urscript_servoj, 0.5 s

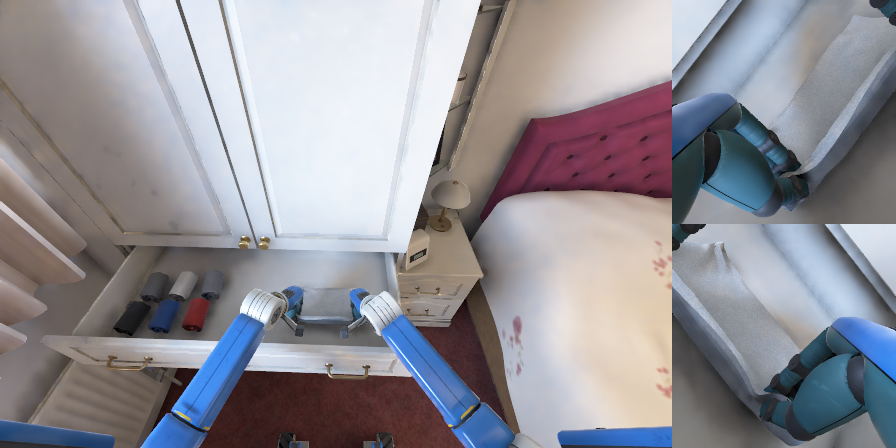R joints 6 12 -32 94 0 -60 25, 493 -63 758, -4 0 -100, 97 22 -4, 0, tips 16 34 124, 22 47 125, 4 44 125. L joints 3 12 -22 95 8 -58 8, 500 119 758, -4 1 -100, -96 29 4, 0, tips 16 -33 124, 21 -47 124, 5 -44 124. Torso joints 707. Base. Head 0 45. Camera 134 0 1500, 71 0 -71, 0 -100 0
servoj([0.1076, 0.2101, -0.5628, 1.6360, -0.0028, -1.0432, 0.4329]) # right
rq_move(255) # right
set_thumb([0.016, 0.034, 0.124]) # right
set_index([0.022, 0.047, 0.125]) # right
set_middle([0.004, 0.044, 0.125]) # right
servoj([0.0447, 0.2169, -0.3840, 1.6577, 0.1419, -1.0112, 0.1368]) # left
rq_move(255) # left
set_thumb([0.016, -0.033, 0.124]) # left
set_index([0.021, -0.047, 0.124]) # left
set_middle([0.005, -0.044, 0.124]) # left
set_torso([0.707])
set_base([0.000, 0.000, 0.0000])
set_head([0.0011, 0.7861])

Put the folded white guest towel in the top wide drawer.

servoj([0.1732, 0.2343, -0.6214, 1.5682, 0.0832, -1.1557, 0.4744]) # right
set_thumb([0.019, 0.062, 0.112]) # right
set_index([0.018, 0.027, 0.114]) # right
set_middle([0.005, 0.036, 0.119]) # right
servoj([0.0809, 0.2059, -0.3994, 1.5944, 0.1572, -1.1321, 0.1344]) # left
set_thumb([0.019, -0.063, 0.111]) # left
set_index([0.018, -0.026, 0.113]) # left
set_middle([0.005, -0.037, 0.119]) # left
